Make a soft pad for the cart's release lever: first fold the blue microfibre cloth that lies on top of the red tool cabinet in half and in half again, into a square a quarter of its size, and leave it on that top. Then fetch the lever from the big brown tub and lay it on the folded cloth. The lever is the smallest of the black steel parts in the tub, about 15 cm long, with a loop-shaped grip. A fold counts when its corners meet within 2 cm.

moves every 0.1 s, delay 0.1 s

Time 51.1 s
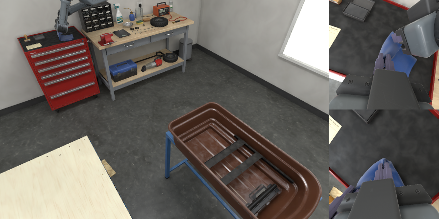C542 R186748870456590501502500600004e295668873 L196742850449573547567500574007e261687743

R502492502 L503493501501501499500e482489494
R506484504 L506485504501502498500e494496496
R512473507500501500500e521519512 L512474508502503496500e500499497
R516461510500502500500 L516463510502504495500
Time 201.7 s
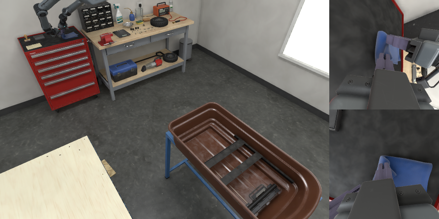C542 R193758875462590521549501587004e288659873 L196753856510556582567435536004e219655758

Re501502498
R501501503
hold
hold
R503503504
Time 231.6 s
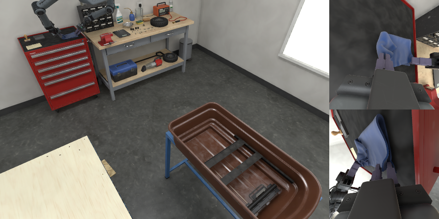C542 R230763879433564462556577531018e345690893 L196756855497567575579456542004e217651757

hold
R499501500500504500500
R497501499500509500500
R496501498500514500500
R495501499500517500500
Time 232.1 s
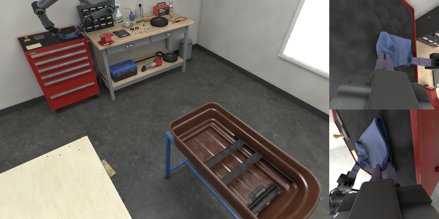C542 R229764878431564467558577527018e346691890 L196756855497567575579456542004e217651757

R496501499500517500500
R496501499501517500500
R497501500501515500500e506503481
R498500499500511501500
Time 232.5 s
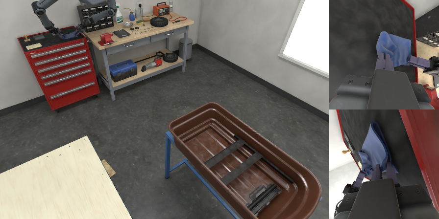C542 R227764878425564486563577512018e351694879 L196756855497567575579456542004e217651757

R499500501500506501500
hold
R500500500
hold
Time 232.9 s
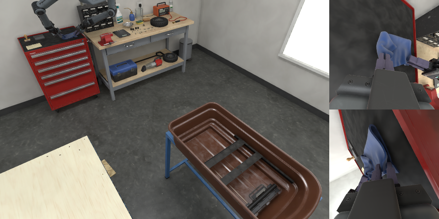C542 R227764878423564494563577505018e352695876 L196756855497567575579456542004e217651757

hold
hold
R502500501500498499500
R504500502500496499500
R506500504501494499500
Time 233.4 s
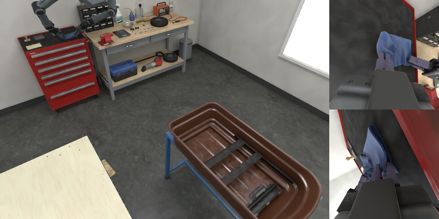C542 R227764878424564492564577507018e352695876 L196756855497567575579456542004e217651757

R509500504501492498500
R510500505500491497500
R510500505501491496500
R511501505501491495500
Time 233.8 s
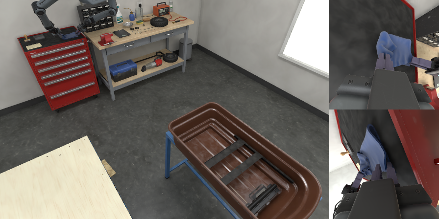C542 R231764880428567484565574515018e353694882 L196756855497567575579456542004e217651757

R512501504501490495500
R512500505502491494500
R511498505503492493500
R510495502503494491500
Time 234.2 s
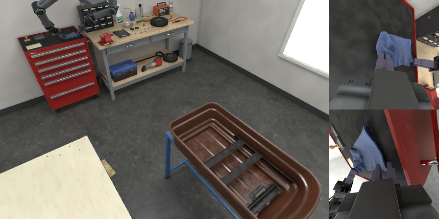C542 R236764882436573477569568527018e353692888 L196756855497567575579456542004e217651757

R508493501505496490500
R503489500509498490500
R499486498512500490500
R496484498513502491500
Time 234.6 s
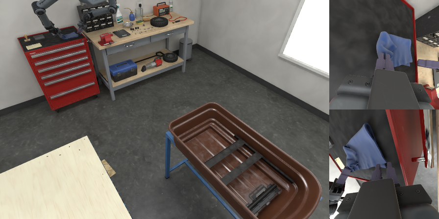C542 R239760883449584483576554537018e352691892 L196756855497567575579456542004e217651757

R495484498513503491509
R494488496514502491500
R491492493515502492528
R487498490516502493500
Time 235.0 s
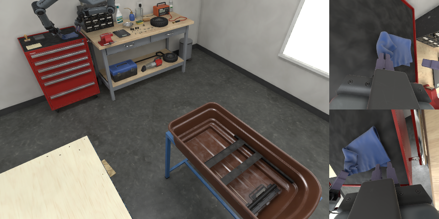C542 R236754881460592503583534544019e347691891 L196756855497567575579456542004e217651757

R485503488516501493539
R484504488516501494500
R484504488515501495521
R487503490513501496500
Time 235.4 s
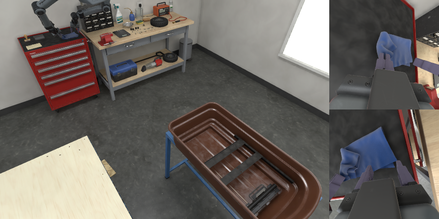C542 R230755876469591527586515548072e332687893 L196756855497567575579456542004e217651757

R490501492510501497500
R495500496506501498500
hold
hold
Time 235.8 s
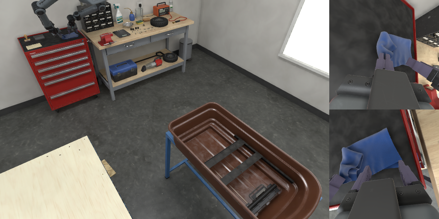C542 R226756873473588539587505548076e320683890 L196756855497567575579456542004e217651757

hold
R499503499503500501500
R498506500506500503503
R498508500510500505500
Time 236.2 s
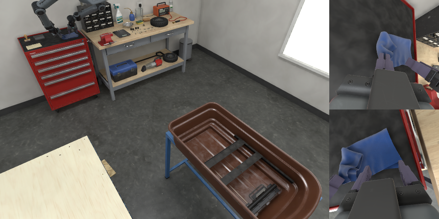C542 R226757873472587542587505548076e319682890 L196756855497567575579456542004e217651757

R498510500512500507504
R497510500511501506500
R498510501509501505500
R498509500505500503500
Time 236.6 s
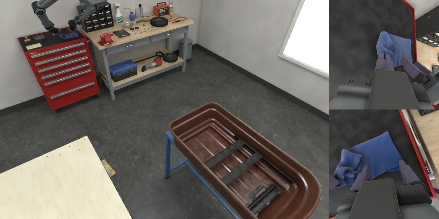C542 R225761874465576555587505548080e312679889 L196756855497567575579456542004e217651757

R500509500
R500507501
R500505501500500500500
hold
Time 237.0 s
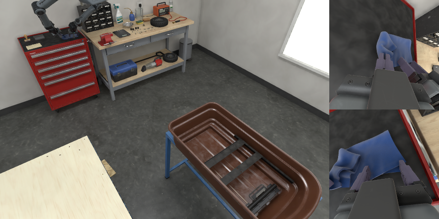C542 R225764874464573557587505549080e310678885 L196756855497567575579456542004e217651757

R500501499
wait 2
R500500500
R500501500
R500502500
R500503500
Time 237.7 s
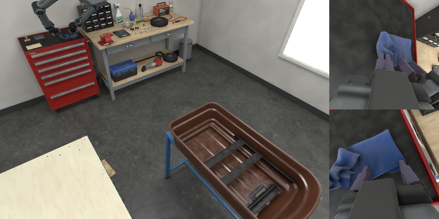C542 R225765874464573557587505549080e310679884 L196756855497567575579456542004e217651757

R500503500
R500503500
R500503500
hold
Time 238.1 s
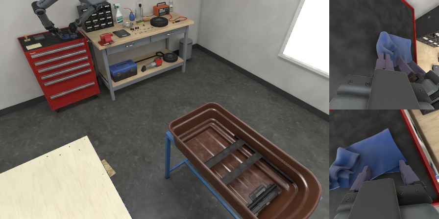C542 R225766874464573557587505549080e310679883 L196756855497567575579456542004e217651757

hold
R500503500500500500504
hold
R499502499499499501507
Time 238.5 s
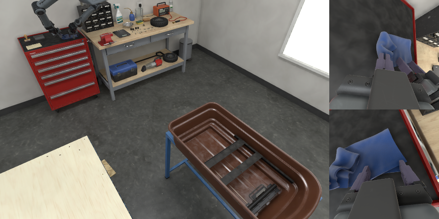C542 R224766874464573558587504548080e310679883 L196756855497567575579456542004e217651757

R499502499499498501500
R499502499499498500511
R499503499
R499503499500499500503
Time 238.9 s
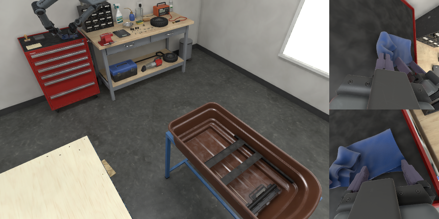C542 R224766873463573557586505550091e310678883 L196756855497567575579456542004e217651757

R499503498
R499503499499499501500
R499502499499498501500
hold
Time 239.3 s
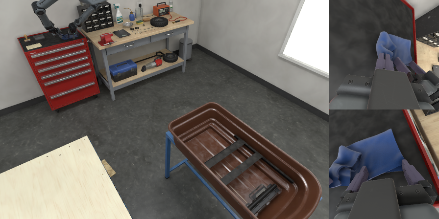C542 R223766873463573557586504551094e309678882 L196756855497567575579456542004e217651757

R500503499
hold
hold
R500502499500500499500 L500500499502500496500
R500501499501500497500 L499500499504500492500
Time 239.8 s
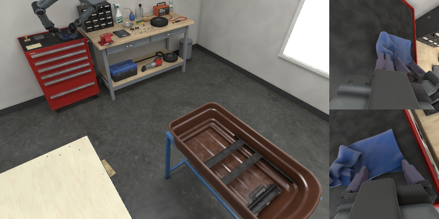C542 R223766873462573557586504552094e309678883 L196756855497566575579455542004e217651757

R500500499502500496500 L498500499506500488500
R500499499502500495500 L498499500508500486500
R500498500502499495500 L499500499507500487500
R500499500502499496500 L500500499505500490500
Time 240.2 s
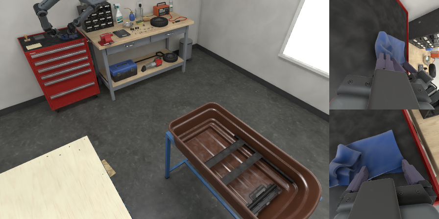C542 R223765872467573559586497551094e308678880 L195756854509558581569438537004e219655758

R500500500502500497500 L500500499503500494500
hold
hold
hold
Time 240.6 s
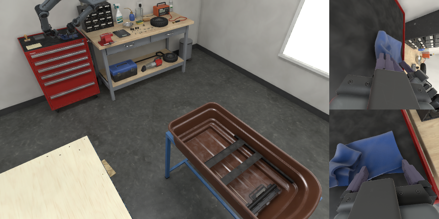C542 R223765872469573561585493552094e306677878 L195756854513554583564432534004e221658758

hold
R501501500500502499500
R501501499500505499500
R502500497501508498500
R503500497501510498500
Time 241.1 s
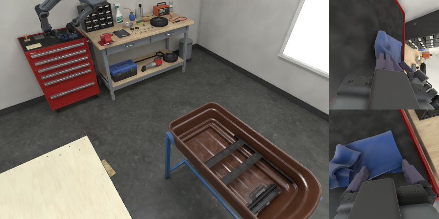C542 R223765872473573562588493547094e306677876 L195756854513554583565432534004e221658758

R503501497501509498500
R502500498501506498500
R502500499500503499500
hold
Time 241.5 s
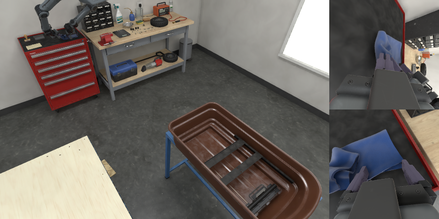C542 R224764871481573566592491537094e303675868 L195756854513554583565432534004e221658758

hold
R500501500
hold
hold
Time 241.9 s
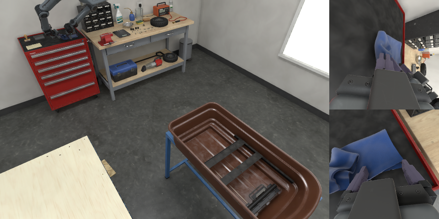C542 R224765871481573566593491536094e303675868 L195756854513554583565432534004e221658758

R501499500
R501497500
R501495501
R501491502500500499491
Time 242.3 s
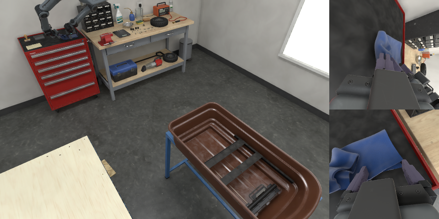C542 R224764870481573565593491537094e303676869 L195756854513554583565432534004e221658758

R502487504
R504484505500500500481
R506487507496498501500
R507491507492497502471
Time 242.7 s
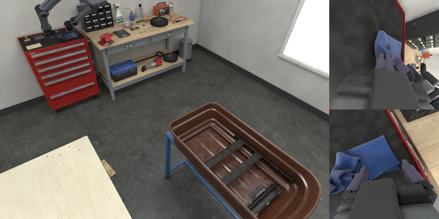C542 R226758872481574564592491537090e305677876 L195756854513554583565432534004e221658758

R507496508489495503500
R506499507486494504487
R506500508485494504500
R505500507485493504491
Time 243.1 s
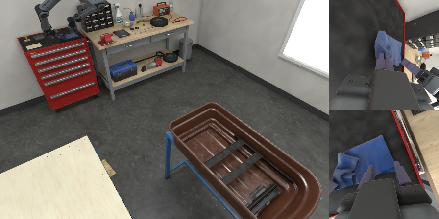C542 R228756875474582550590501544055e317681890 L195756854513554583565432535004e221658758

R505500507485493504500
R505500507484494504491e534511505
R506500507484494504500
R506500507485493504495
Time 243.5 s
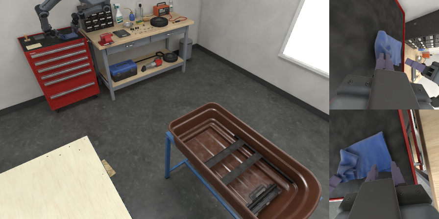C542 R231756879465591523584520551037e332686895 L195756854513554583565432535004e221658758

R507502506486493504500
R506503504485493504496
R506505503485492504500
R507506503485492505496
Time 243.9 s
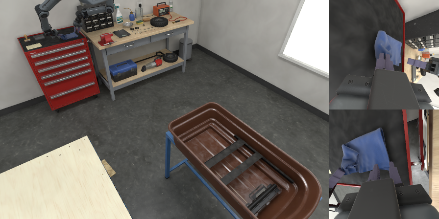C542 R234757881458591498576536554028e343690892 L195756854513554583565432534004e221658758

R508507503485492504500
R508506503486493504500
R505503502489494503500
R504502502492496502500
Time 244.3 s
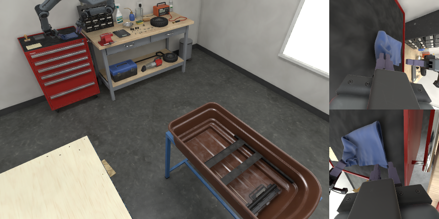C542 R237759882454586476568551552024e345691891 L195756854513554583565432534004e221658758

R501501501
R501501500499499500497
hold
hold
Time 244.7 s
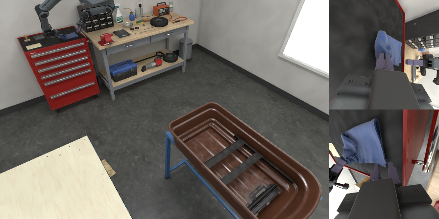C542 R238760883454583468565556551024e344690892 L195756854513554583565432535004e221658758

hold
hold
hold
hold
R500504499497498503500
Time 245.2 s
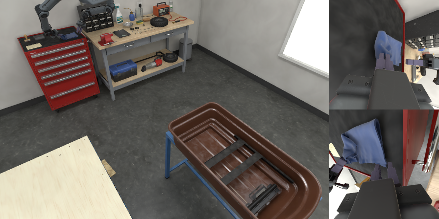C542 R238760883454583468565556551021e343690892 L195756854513554583565432534004e221658758

R499509497493495507500
R499512496491493509500
R499511496491492509500
R498509496493495506500
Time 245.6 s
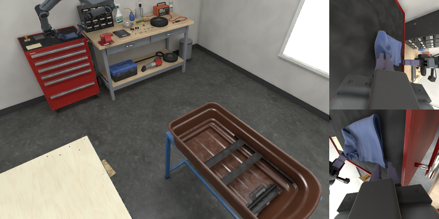C542 R237764881449574456555567550021e342689893 L195756854513554583565432535004e221658758

R497507496497498503500
R496505496499499501500
R495503495
R493503493
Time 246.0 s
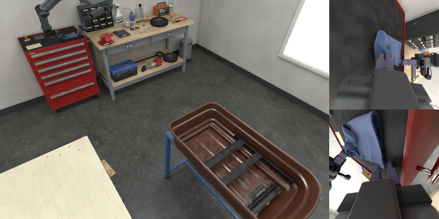C542 R237766881448569450550572548021e338688895 L195756854513554583565432534004e221658759

R491503492
R490503490
R491503490
R493503491
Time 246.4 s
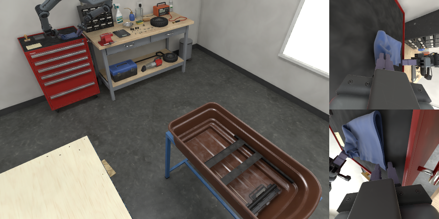C542 R235766879449570451551571549021e336688894 L195756855513554583565432534004e221658759

hold
hold
R497503495499500501492
hold
hold
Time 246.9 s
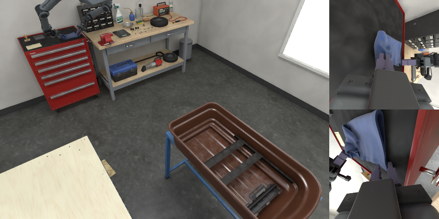C542 R234766879449570450551571548021e336688894 L195756854513554583564432534004e221658758

hold
R499501499500500500495
R501501501
R501500502500500500495
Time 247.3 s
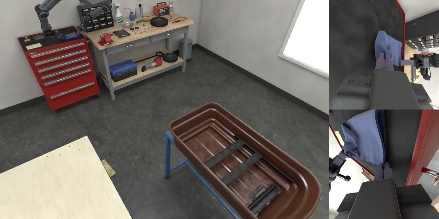C542 R234767878448569450550572548006e335688893 L195756854513554583565432535004e221658758

R502501502
R502501502
hold
R501500501
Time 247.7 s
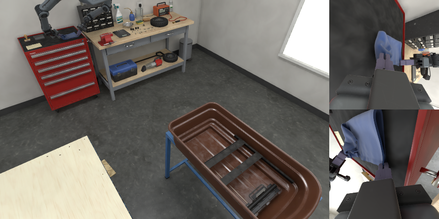C542 R234767878448569450550572548003e335688894 L195756854513554583565432534004e221658758

hold
R501501501
hold
hold
hold
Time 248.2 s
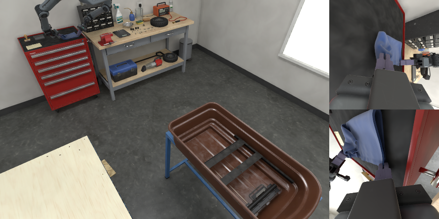C542 R235767879448569450550572548003e335688894 L195756854513554583565432534004e221658758

R500497499498501502500
R500494498496502504500
R501493497495503506500
R501492497495504506500
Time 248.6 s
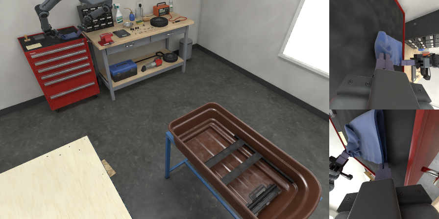C542 R235765878445565448548576544003e337688893 L195756854513554583565432534004e221658758

R502495496496504505500
R502498495497503504500
R503500494498503503500
R503499494499504502500
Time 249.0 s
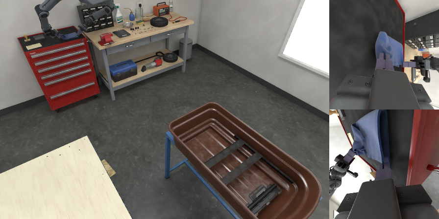C542 R236764876438559448545581538003e342690891 L195756854513554583565432534004e221658758

R504500494498504502500
R503500495498503502500
hold
R500500499
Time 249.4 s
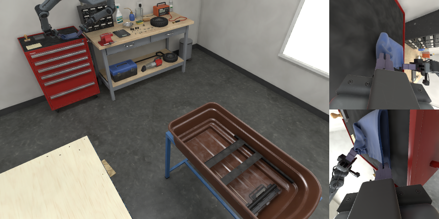C542 R237763874434556450545583534003e346692887 L195756854513554583565432534004e221658758

hold
hold
R499502499
R498504499
R497504499
